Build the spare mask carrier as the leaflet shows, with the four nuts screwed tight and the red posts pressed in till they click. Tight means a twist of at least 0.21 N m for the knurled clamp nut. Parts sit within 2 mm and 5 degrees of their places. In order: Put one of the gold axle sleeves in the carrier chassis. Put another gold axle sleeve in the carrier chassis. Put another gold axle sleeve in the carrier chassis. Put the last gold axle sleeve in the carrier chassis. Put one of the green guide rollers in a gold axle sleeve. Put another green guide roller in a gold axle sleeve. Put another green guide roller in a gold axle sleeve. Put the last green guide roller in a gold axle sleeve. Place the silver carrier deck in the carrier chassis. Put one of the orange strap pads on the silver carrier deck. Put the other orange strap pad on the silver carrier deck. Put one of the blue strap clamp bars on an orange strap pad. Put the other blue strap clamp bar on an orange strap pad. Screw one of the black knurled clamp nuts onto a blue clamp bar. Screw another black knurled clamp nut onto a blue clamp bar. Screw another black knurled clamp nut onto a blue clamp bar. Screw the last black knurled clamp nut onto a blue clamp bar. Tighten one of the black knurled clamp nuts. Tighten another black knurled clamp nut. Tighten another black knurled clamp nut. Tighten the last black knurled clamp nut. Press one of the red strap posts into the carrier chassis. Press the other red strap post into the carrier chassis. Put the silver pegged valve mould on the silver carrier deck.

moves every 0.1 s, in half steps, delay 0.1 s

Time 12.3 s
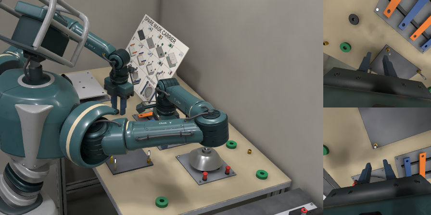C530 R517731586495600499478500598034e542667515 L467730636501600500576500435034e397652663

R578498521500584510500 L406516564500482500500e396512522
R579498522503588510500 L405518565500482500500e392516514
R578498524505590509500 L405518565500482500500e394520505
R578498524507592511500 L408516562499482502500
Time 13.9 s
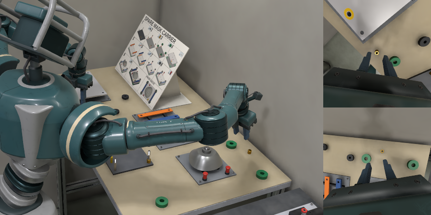C530 R587732605529593523561501420034e542669525 L431739662501600500591500459034e358664665

R517544501503564490500
R504526498502538494500
R500510497
hold
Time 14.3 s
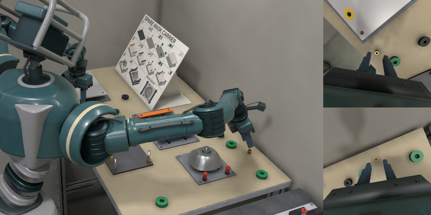C530 R591739605541591512527501404034e542670530 L431739662501600500591500459034e358664665

hold
R499500502
hold
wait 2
R509522507 L498520499
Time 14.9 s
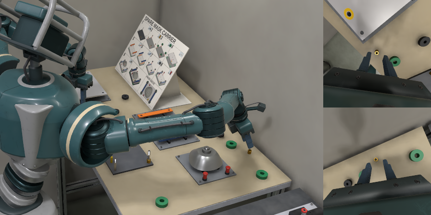C530 R591739605541591512527501404034e542670530 L431739662501600500591500459034e358664665

R519544515498502499500 L498542496
R522552515 L498548496499500502500
R519540512 L498540499
R510522503 L500522500
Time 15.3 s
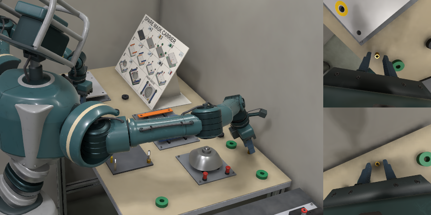C530 R595749608541591511527500404034e541676537 L430748661500600500591500459034e360667667

L500508500
R500500500
R500500500
R500500500500500500466 L500500500500500500466
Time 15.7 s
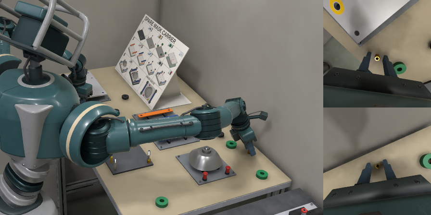C530 R595750608541590511527500404034e541676537 L430749661500600500591500459034e360667667

hold
hold
hold
hold
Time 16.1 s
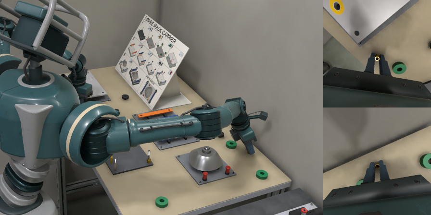C530 R595750608541590511527500404013e541676537 L430749661500600500591500459013e360667667

hold
R500496500 L501496498
R500478500 L502478494
R497456500499498502500 L507460485
R485434496500494500500 L522454456
